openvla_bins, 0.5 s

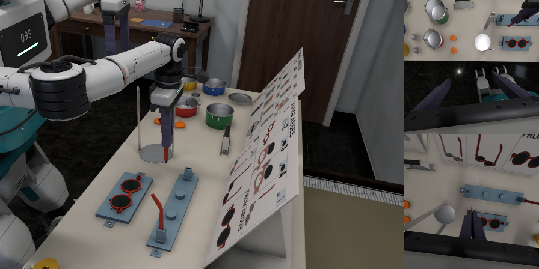R -95 18 935, -7 85 53, -22 50 -84, 3. L -255 -248 1055, -8 85 53, -7 52 -85, 128. Camera 659, 8 -85 -53

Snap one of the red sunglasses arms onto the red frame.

93 133 125 128 128 128 0 128 128 128 128 128 128 255
